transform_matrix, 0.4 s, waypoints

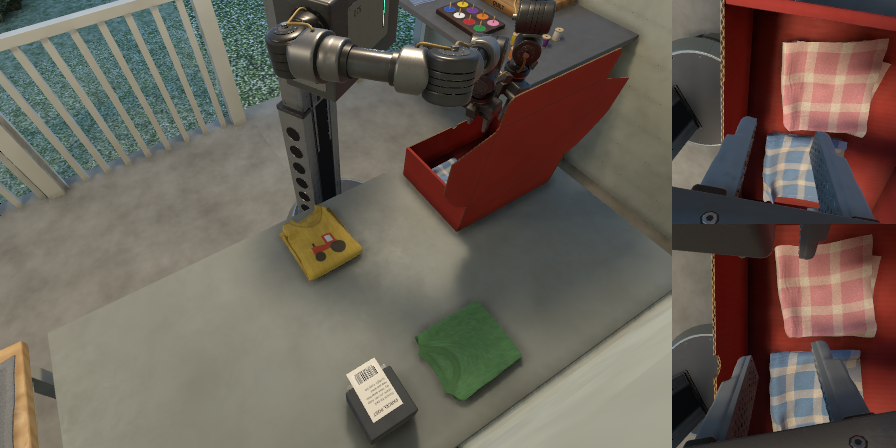R 471 86 958, 5 29 -96, 97 -23 -1, 42. L 500 170 958, -8 -8 -99, 85 -53 -3, 42. Base. Camera 654 -913 1777, -35 46 -82, 84 55 -5
right matrix: 0.226 0.973 0.055 0.471 0.930 -0.232 0.287 0.086 0.291 -0.014 -0.957 0.958; gripper: 0.042
left matrix: 0.523 0.848 -0.083 0.500 0.845 -0.529 -0.078 0.170 -0.110 -0.029 -0.994 0.958; gripper: 0.042
base: 0.000 0.000 0.000

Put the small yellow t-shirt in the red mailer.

right matrix: -0.107 0.994 0.023 0.454 0.959 0.097 0.267 0.047 0.263 0.051 -0.964 0.986
left matrix: 0.648 0.760 -0.044 0.472 0.753 -0.648 -0.109 0.175 -0.112 0.037 -0.993 0.986
